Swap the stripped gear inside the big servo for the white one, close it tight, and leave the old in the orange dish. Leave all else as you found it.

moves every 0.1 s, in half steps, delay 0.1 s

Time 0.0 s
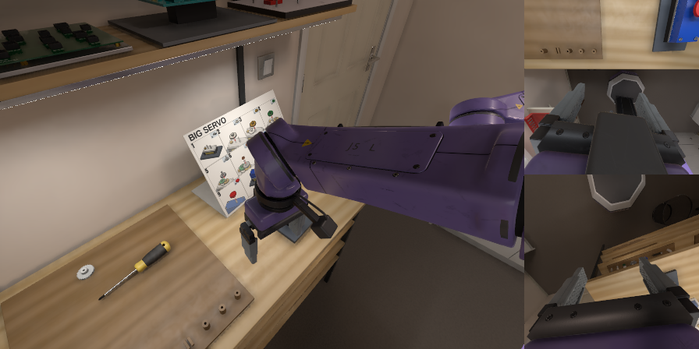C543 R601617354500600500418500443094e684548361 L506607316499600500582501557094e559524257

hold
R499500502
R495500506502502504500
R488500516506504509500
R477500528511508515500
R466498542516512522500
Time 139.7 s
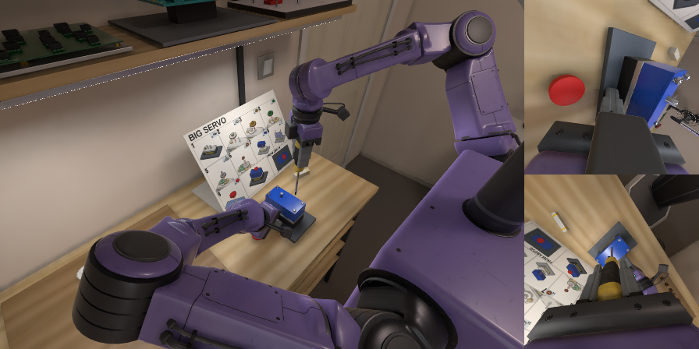C543 R527608379500600500506500400030e608535394 L513663369542577547552437557000e465569282

R519500485500654500500e514444416
R517500485500654500500e511452416
R514500488500654500500e511468445
R513500490500654500500e512484473
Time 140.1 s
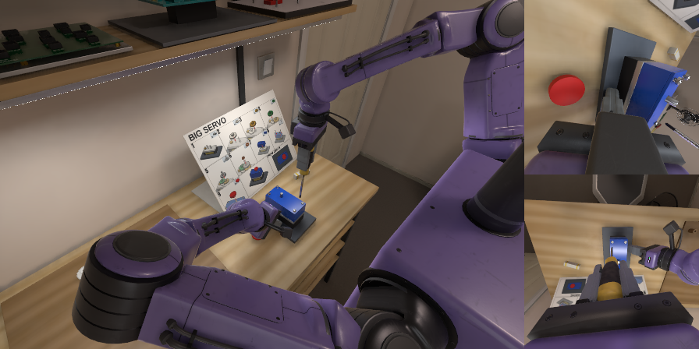C543 R530608376500600500431500427030e609527382 L513663369542577547552437557000e465569282

R511500491500654500500e513496498
R511500494500654500500e510496498
R508506494500654500500e504488473
R504510496500648500500e497480448
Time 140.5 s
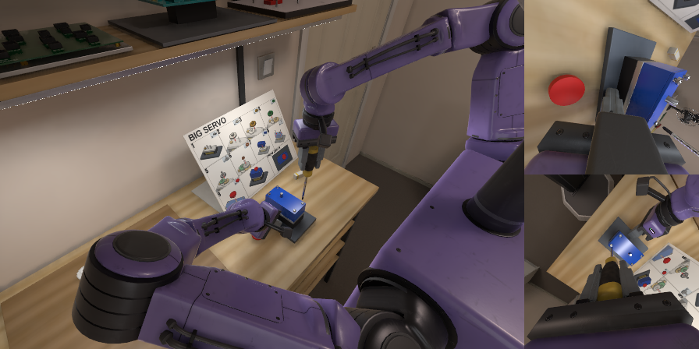C543 R532609375500600500400500501030e611526380 L513663369542577547552437557000e465569282

R501510499500610500500
hold
hold
hold
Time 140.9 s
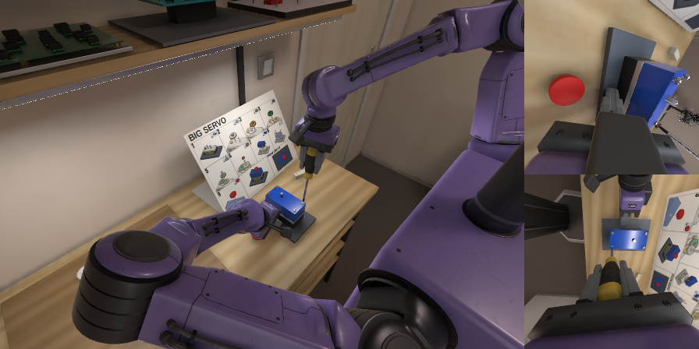C543 R532610374500600500416500554030e610524374 L513663369542577547552436557000e465569282

hold
hold
R499510501
R499520501
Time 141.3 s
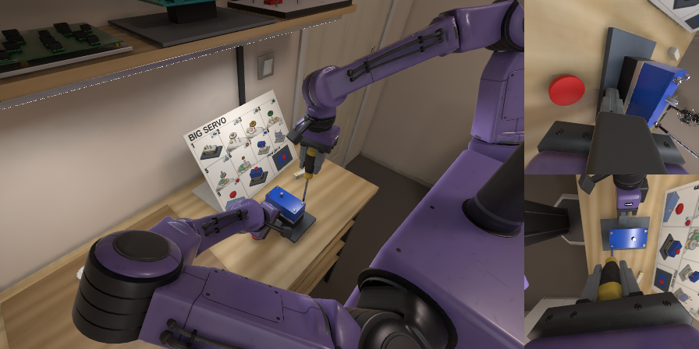C543 R532610374500600500417500556030e610524374 L513663369542577547552437557000e465569282

R500520500
hold
hold
hold
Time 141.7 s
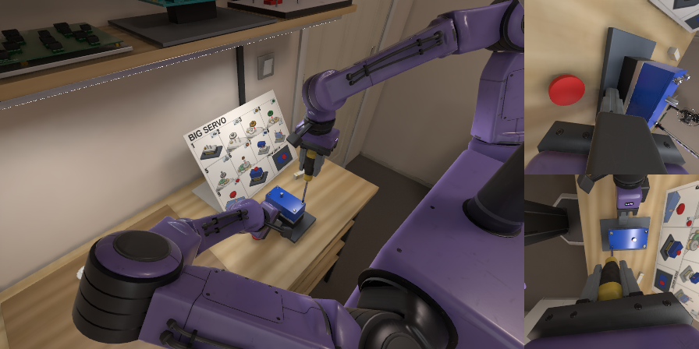C543 R532612374500600500417499556030e610524373 L513663369542577547552437557000e465569282

hold
R499508501499456499500
R497508503499410499500e501524562
R497508503499370499500e503536586
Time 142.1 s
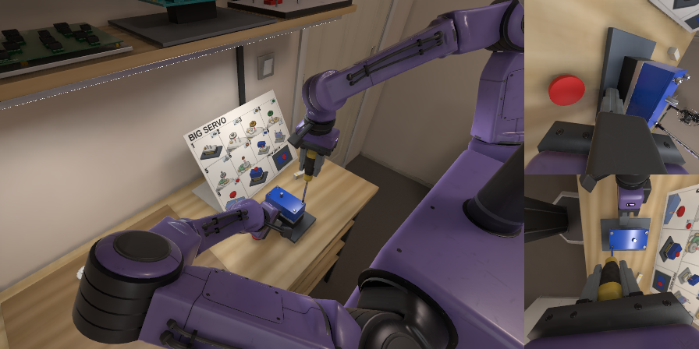C543 R532612374500600501409499542030e610525376 L513663369542577547552436557000e465569282

R497508503499352499500e502546596
R499508504497346497500e502550596
R497508503496344499500e499556591
R497508503496344499500e498560586
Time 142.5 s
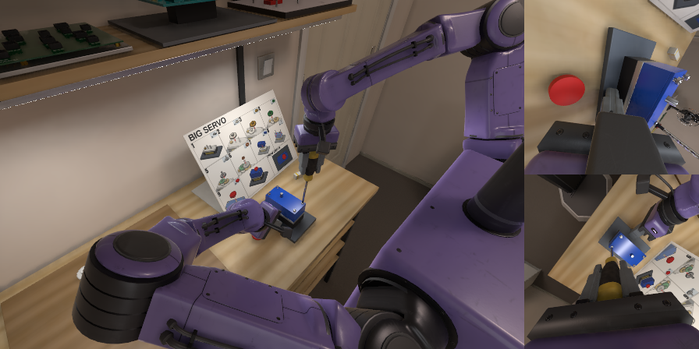C543 R532612374500600501406500465030e610531390 L513663369542577547552437557000e465569282

R497508503497344497500e495562581
R499506501499346499500e493564574
R499506501499344499500
R499506501499344499500e490568562
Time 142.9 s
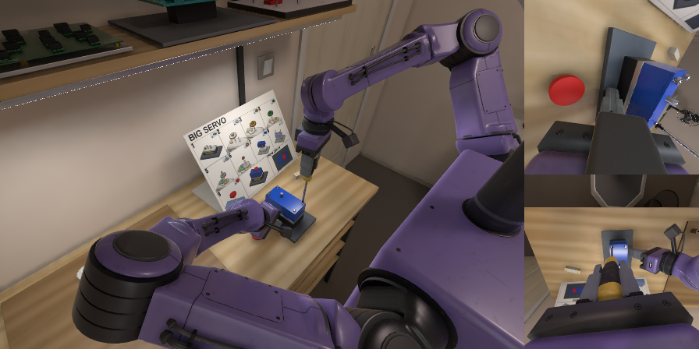C543 R532612374500600501462501408030e610540401 L513663369542577547552437557000e465569282

R499506501497344497500
R499506501497344497500e486570553
R499506501499344499500
R500506500499344499500e484570543
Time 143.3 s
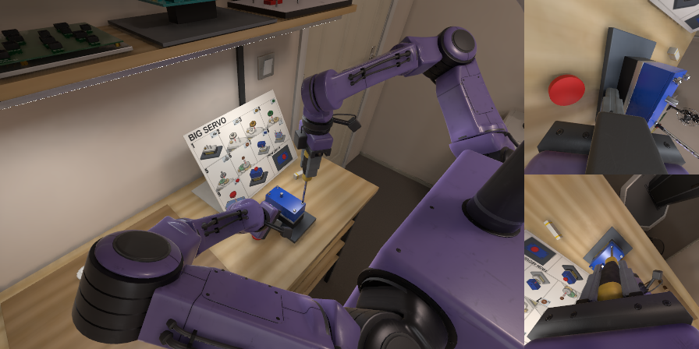C543 R531612374500600500542500409030e608550409 L513663369542577547552437557000e465569282

R501506501499352499500
R501506501499390499500
hold
hold
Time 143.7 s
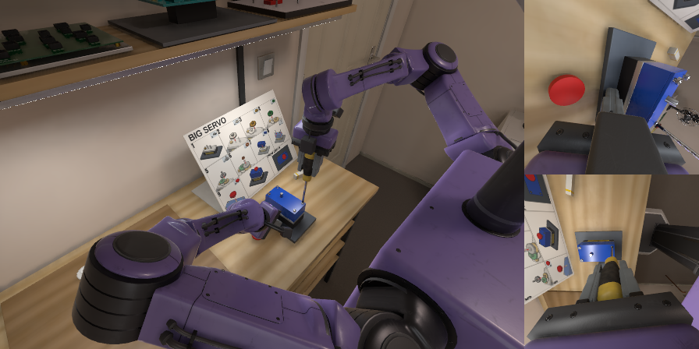C543 R531612374499600500588500453030e606557413 L513663369542577547552437557000e465569282

hold
hold
hold
R500494503
R500486503500506497500e500494497
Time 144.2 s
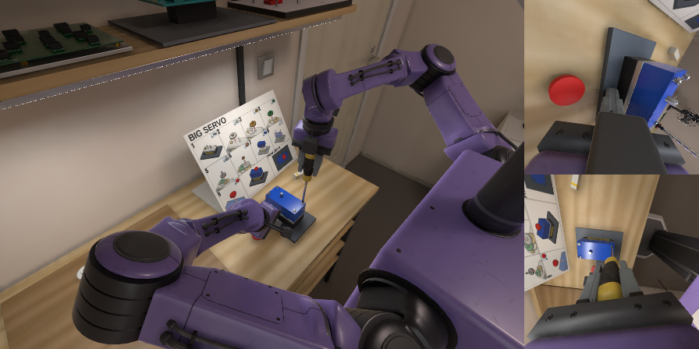C543 R531612374499600500590501457030e606558413 L513663369542577547552437557000e465569282

R500484503500544497500e503476489
R501486501501590499500e509458479
R499492501500628500500e515444470
R499496501500646500500e516438463
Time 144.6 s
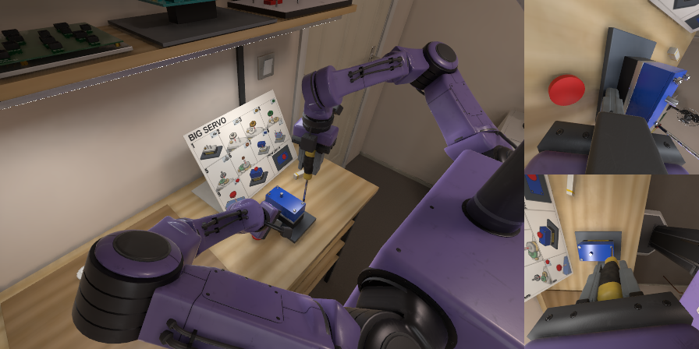C543 R532610374500600500576500435030e607553411 L513663369542577547552437557000e465569282

R499498501500652500500
R500500503500652500500e516436452
R500500503500654500500
R502500504500654500500e514442445
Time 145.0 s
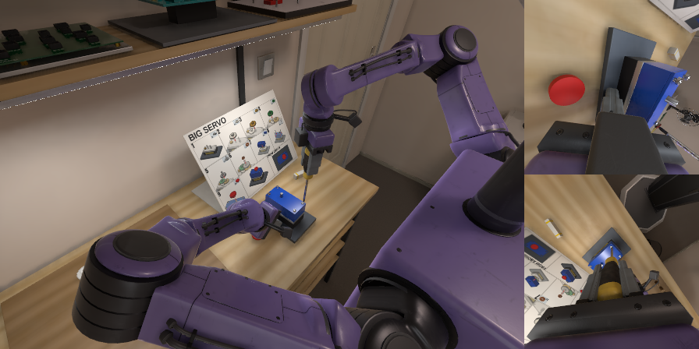C543 R532610374500600500506500400030e609543404 L513663369542577547552437557000e465569282

R502498504500654500500
R502500504500654500500e511444436
R501498501501654501500
R501500501500654500500e504446426
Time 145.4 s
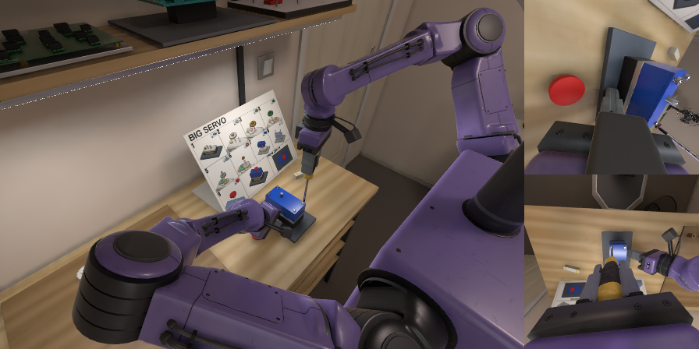C543 R532610374500600500431500427030e611534394 L513663369542577547552437557000e465569282

R500500503500654500500
R500500503500654500500e498462432
R499500504500654500500e499470438
R500500503500646500500
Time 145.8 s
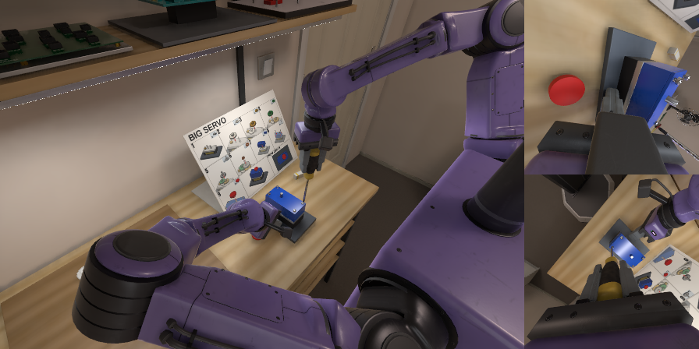C543 R532610374500600499400500501030e611527382 L513663369542577547552437557000e465569282

R500500503500608500500
R500498503500564500500
Re500496489
hold
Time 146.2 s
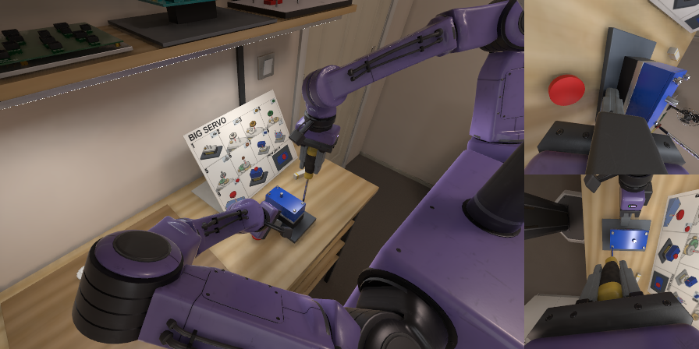C543 R532610374500600500416500554030e611524376 L513663369542577547552436557000e465569282

hold
R499502501
hold
R499512501
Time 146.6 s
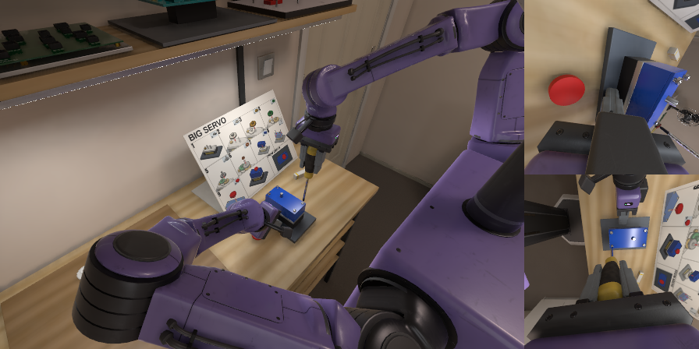C543 R532610375500600500417500556030e611525376 L513663369542577547552437557000e465569282

R499520501501492499500
R499522501501452499500
R497514500500406500500e499526559
R497508503500368500500e502538582
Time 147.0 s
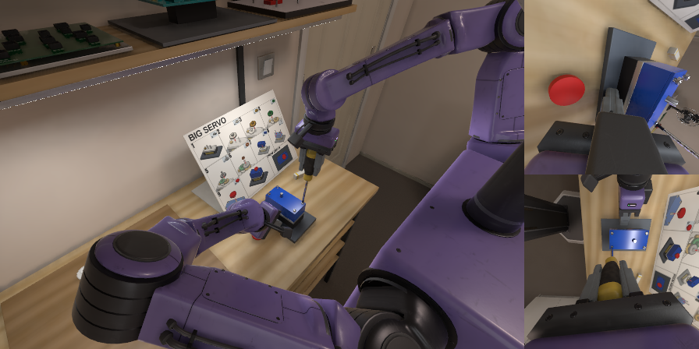C543 R532612374500600501408500540030e610526379 L513663369542577547552437557000e465569282

R497506503499350499500e502550596
R496506504497342500500
R497506503496340499500
R497506503496338499500e495564584
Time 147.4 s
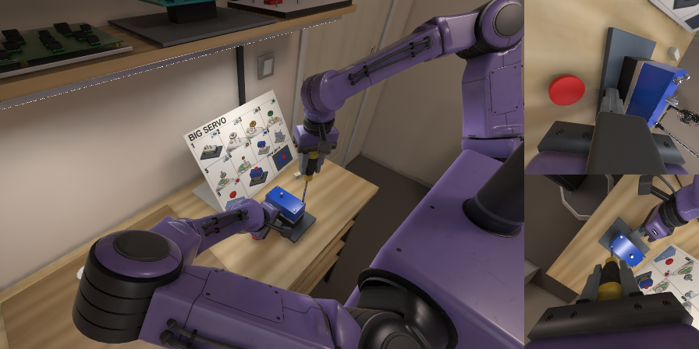C543 R532612375500600501408500461030e610533392 L513663369542577547552437557000e465569282

R497506503499338499500
R499506501499338499500e490572574
R499506501499338499500
R499506501499338499500e487574563
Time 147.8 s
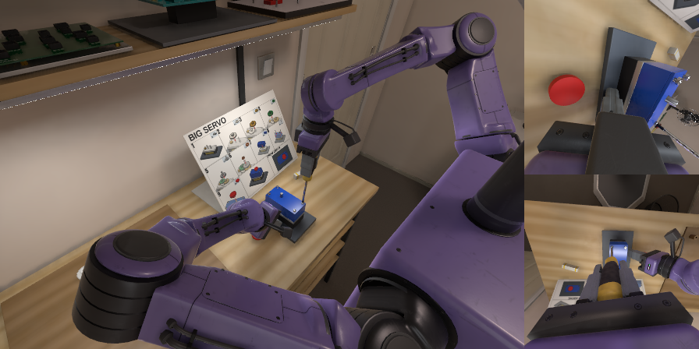C543 R532612374500600501469501405030e609542403 L513663369542577547552437557000e465569282

R499506501497338497500
R499506501497338497500e483574550
R500506500499338499500
R500506500499338499500e483576541
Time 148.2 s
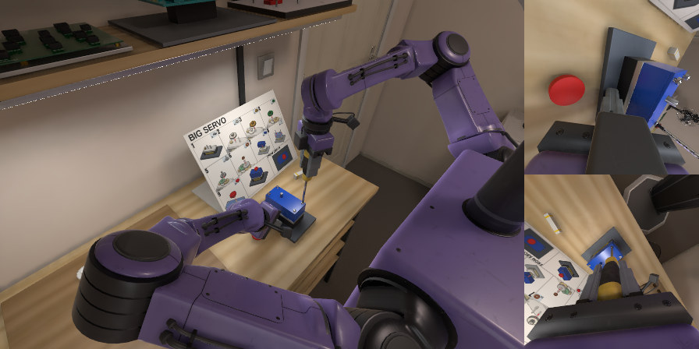C543 R531612374500600500552500414030e607553410 L513663369542577547552436557000e465569282

R500506500499338499500
R501506501499338499500e480578533
R501506501499338499500
R501506501499338499500e481578526
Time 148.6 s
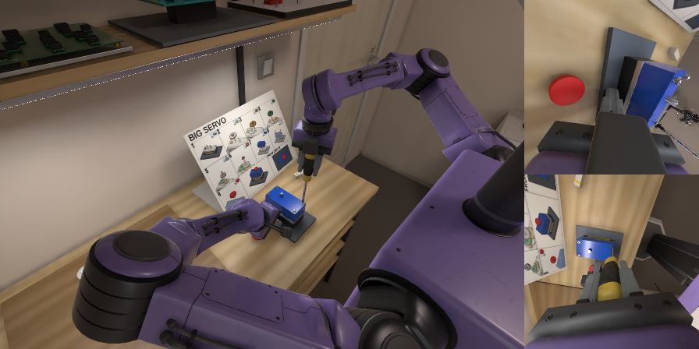C543 R531612374500600500599500483030e604563415 L513663369542577547552437557000e465569282

R501506501500338500500
R501506501500338500500e481576517
R501506501500338500500
R503506503499338499500e479576510
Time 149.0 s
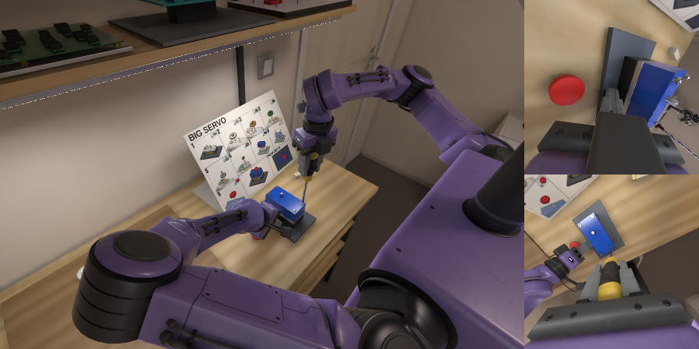C543 R532612374500600501577500563030e601574418 L513663369542577547552437557000e465569282

R502506504499338499500
R502506504499338499500
R502506504499338499500e484556502
R502506504499338499500e493534502
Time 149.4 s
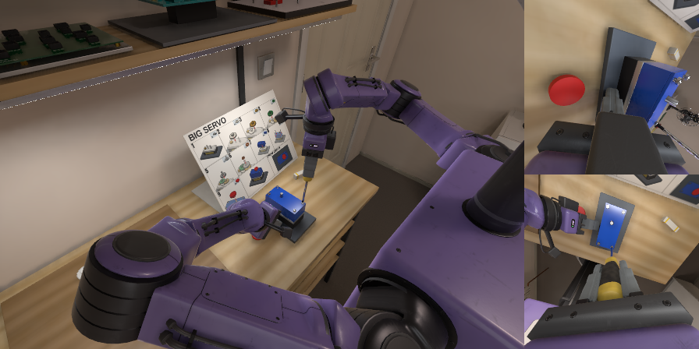C543 R532612374500600500503500600030e598584419 L513663369542577547552436557000e465569282

R502506504499336499500e499518501
R500506503500336500500
R499506504500344500500
R499506504499386499500
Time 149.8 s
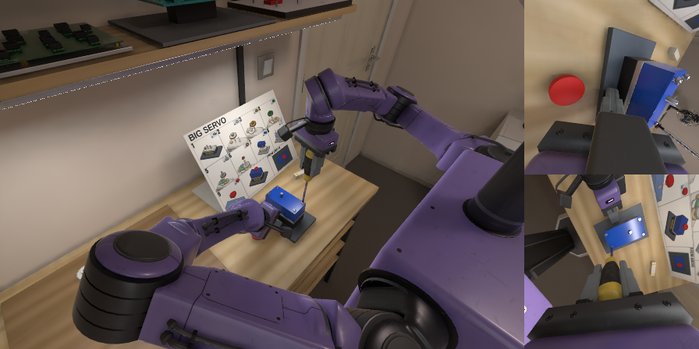C543 R532612374500600501426499568030e597587419 L513663369542577547552437557000e465569282

R499506504499432499500
hold
hold
R499506501
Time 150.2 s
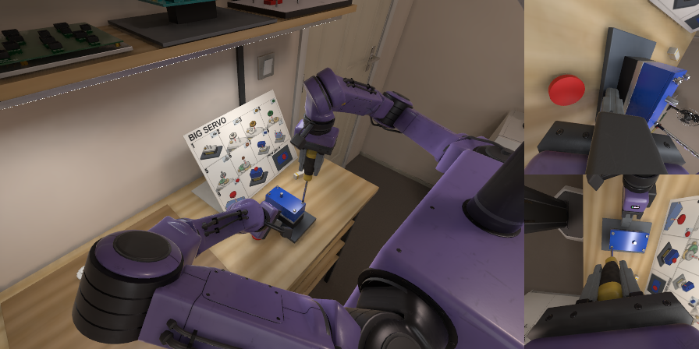C543 R532612375500600500410500543030e596590418 L513663369542577547552437557000e465569282

hold
R499504501
R499494501
R499486501500508500500
R499484501500548500500
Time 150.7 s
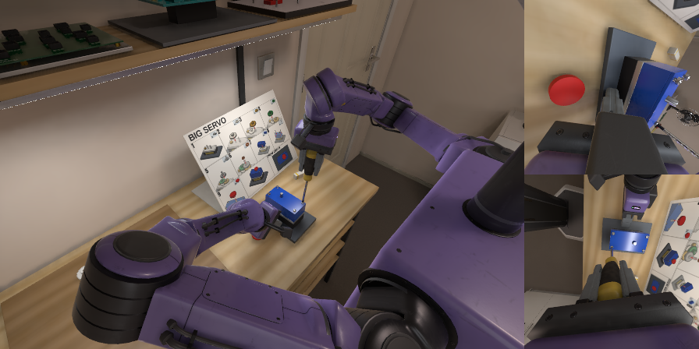C543 R532611375500600500410500543030e596589418 L513663369542577547552437557000e465569282

R500486500500594500500
R500494503500632500500
R500496503500650500500e527434501
R500498503499658501500
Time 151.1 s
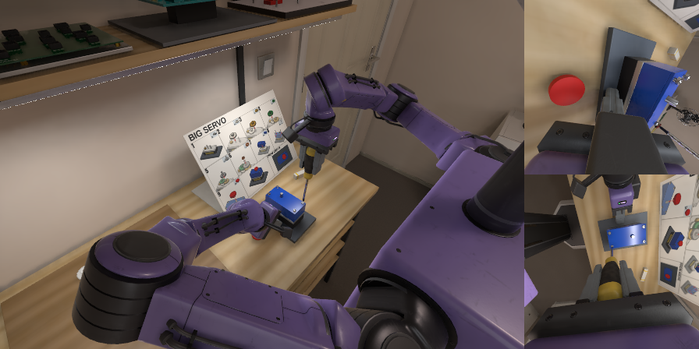C543 R532610374501600500439500579030e599580418 L513663369542577547552437557000e465569282

R499500501500660500500
R499500501500660500500e527430490
R497500503500660500500
R499498504501660501500e522434483
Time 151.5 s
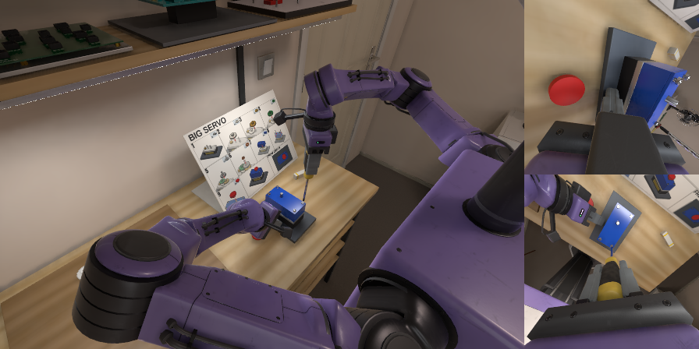C543 R532610374501600500519500598030e603569417 L513663369542577547552437557000e465569282

R499498504501660501500
R499500501500660500500
R499500501500660500500e522430471
R499500501500662500500
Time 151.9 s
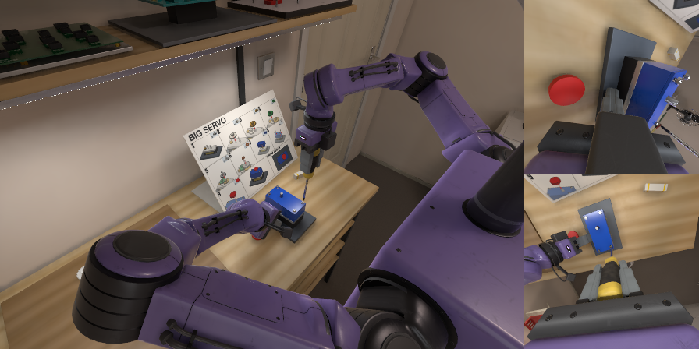C543 R532609374500600500587500550030e606558414 L513663369542577547552437557000e465569282

R500500503500662500500e519436466
R500500503500662500500
R500500503500660500500e516436457
R500498503500660500500
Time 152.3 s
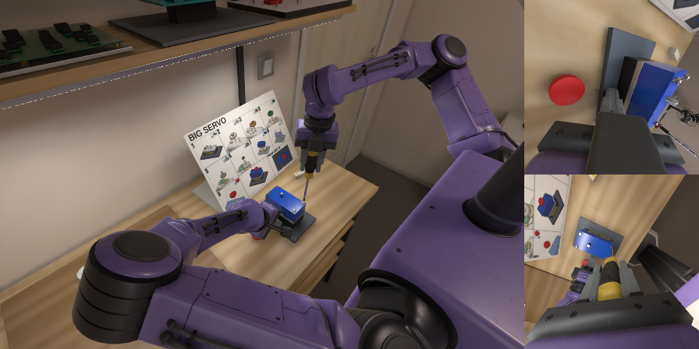C543 R532610374500600500594500466030e609548408 L513663369542577547552437557000e465569282

R499498501500660500500e513436446
R499498501500660500500
R499500501500660500500e508440436
R499500504500662500500
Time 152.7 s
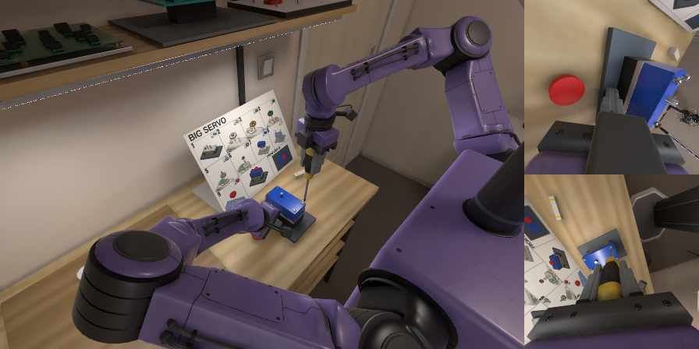C543 R532609374500600500537500407030e611538399 L513663369542577547552437557000e465569282

R499500504500662500500e505444425
R499500504500662500500
R500498503500660500500e500450417
R499498504500660500500e499464435
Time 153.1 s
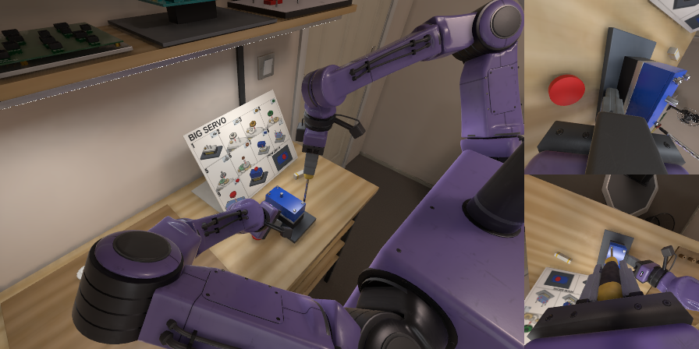C543 R532610374500600500453500412030e611529387 L513663369542577547552437557000e465569282

R499498501500660500500e498478456
R499500504500660500500e498488476
R500500503500662500500e500494489
R500500503500662500500e500494486
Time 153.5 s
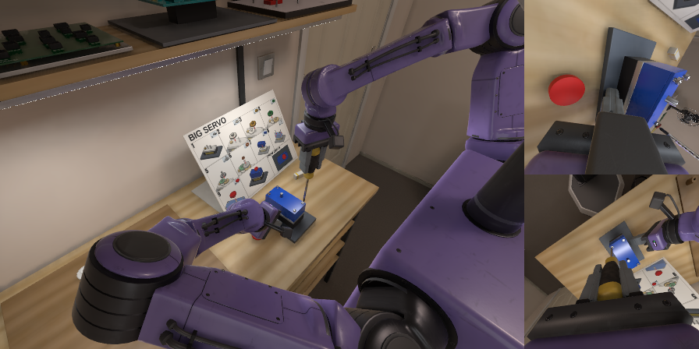C543 R532609375500600500403500477030e611526381 L513663369542577547552437557000e465569282

R500500500500654500500e498488468
R499500501500614500500
hold
hold
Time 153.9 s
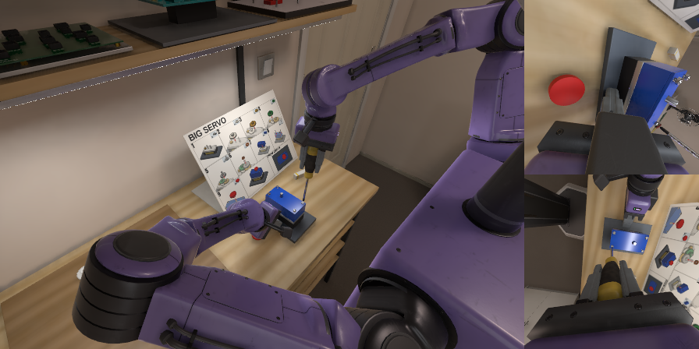C543 R532609374500600500413500550030e611525377 L513663369542577547552437557000e465569282

hold
hold
hold
R500512500
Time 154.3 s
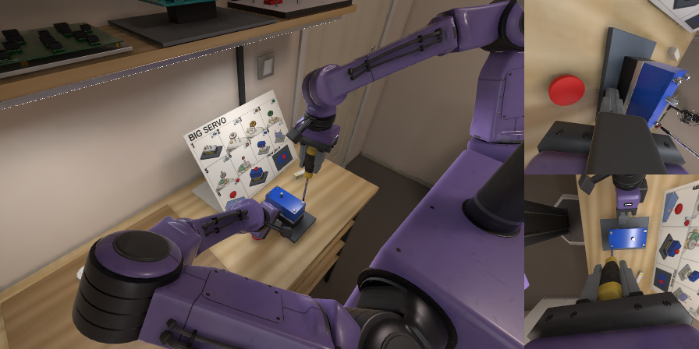C543 R532609375500600500417500556030e611525376 L513663369542577547552437557000e465569282

R500522500500492500500
R499522501500452500500
R499514501500406500500e497526561
R497506503500368500500e502538582
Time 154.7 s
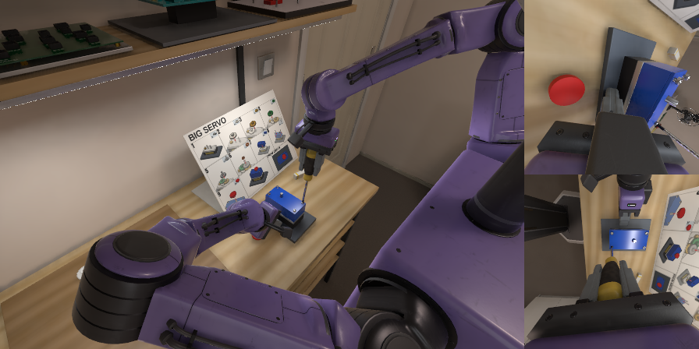C543 R532612374500600500408500540030e610526379 L513663369542577547552436557000e465569282

R497506503499350499500
R497506503499342499500e499556593
R497506503499340499500
R497506503499338499500e495566586
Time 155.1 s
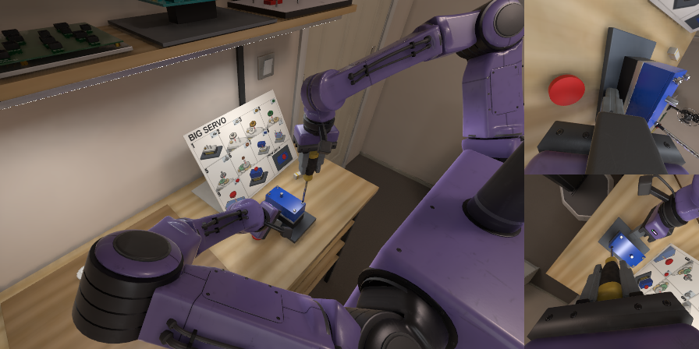C543 R532612374500600501408500461030e610533392 L513663369542577547552437557000e465569282

R497506503497338497500
R499506501497338497500e490570574
R499506501497338497500
R499506501499338499500e489572561
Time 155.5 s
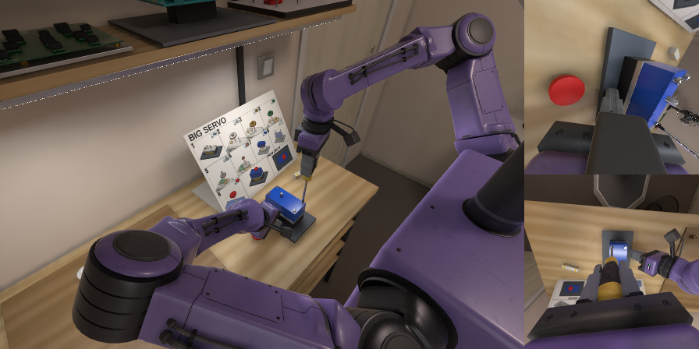C543 R532611374500600501469501405030e609542403 L513663369542577547552437557000e465569282

R500506500499338499500
R500506500499338499500e486574550
R500506500499338499500
R501506501499338499500e483576541
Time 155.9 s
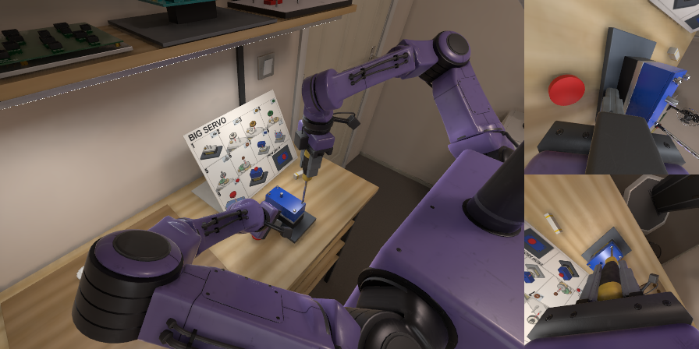C543 R531611374499600501552501415030e607553411 L513663369542577547552437557000e465569282

R501506501499338499500
R501506501499338499500e481576532
R501506501499338499500
R501506501499338499500e478576523
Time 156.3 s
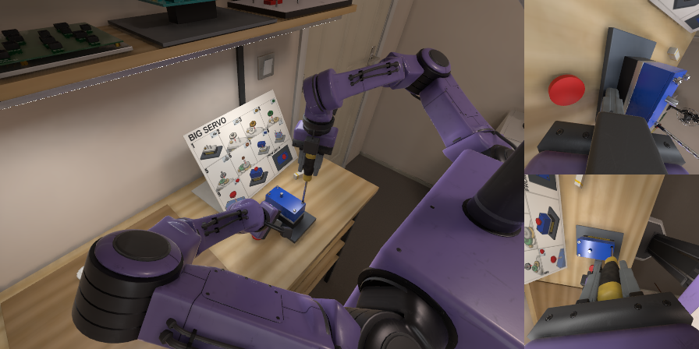C543 R532611374500600500599501483030e604563415 L513663369542577547552437557000e465569282

R501506501499338499500
R501506501499338499500e478578517
R501506501499338499500
R501506501499338499500e476580510
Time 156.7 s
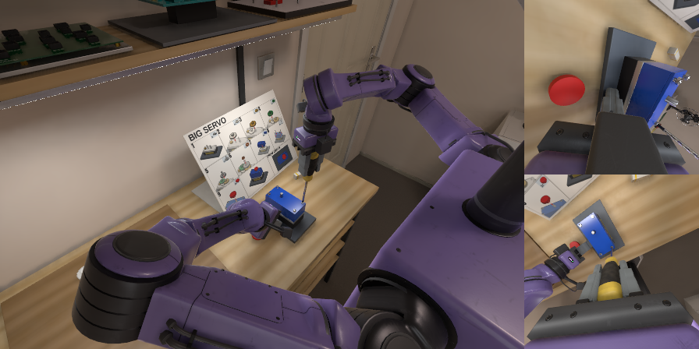C543 R532611374500600500577500564030e601574418 L513663369542577547552436557000e465569282

R500506503499338499500
R500506503499338499500
R500506503499338499500e483552500
R502506504497338500500e492534500
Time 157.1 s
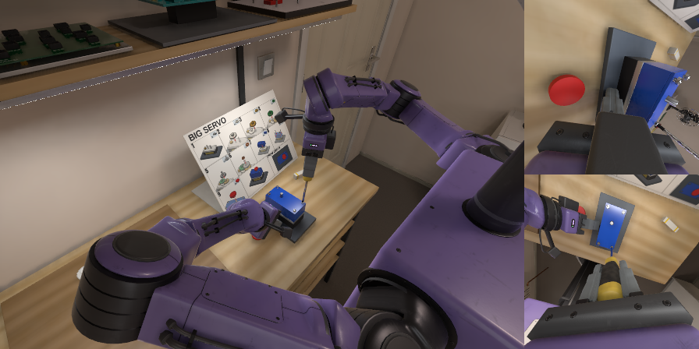C543 R532611374500600500503500600030e597583419 L513663369542577547552436557000e465569282

R502506504497338500500e499520501
R500506503500338500500
R500506503500346500500
R499506501500384500500
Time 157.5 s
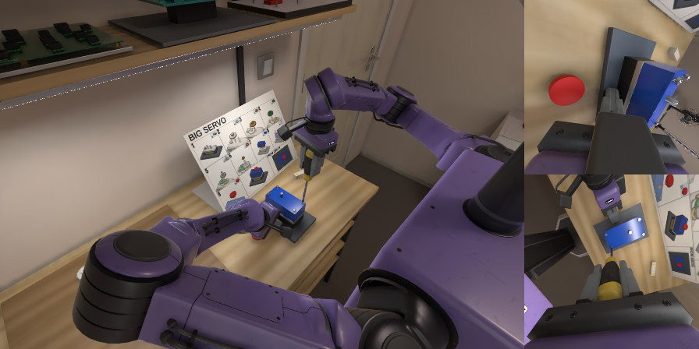C543 R532611374500600501427499568030e597587419 L513663369542577547552437557000e465569282

hold
hold
hold
R499506501499496499500
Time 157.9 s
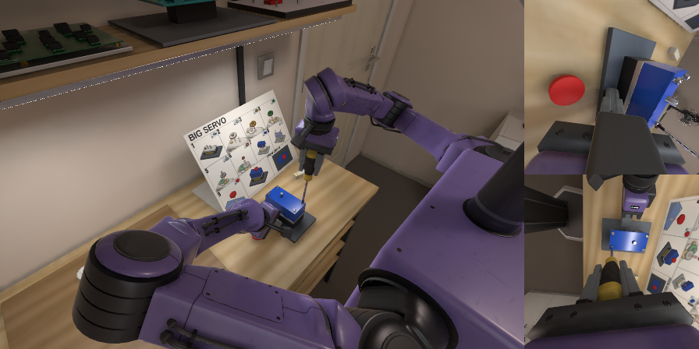C543 R532611374500600500410499544030e596590418 L513663369542577547552437557000e465569282

hold
hold
R499494501
R499486501499508499500
R499484501500548500500
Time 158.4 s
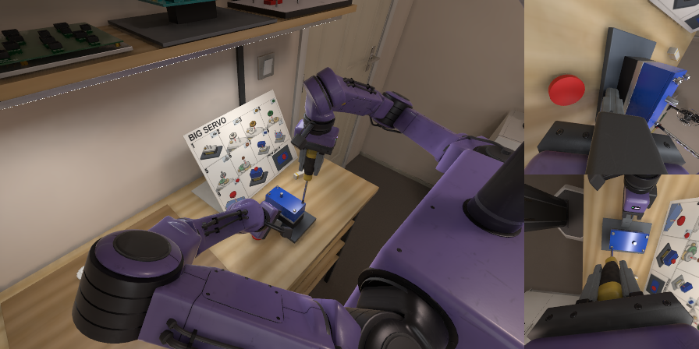C543 R532611374500600500410500543030e595589418 L513663369542577547552437557000e465569282

R499486501500594500500
R500494503500632500500
R500496503500650500500e525432499
R499498501500658500500
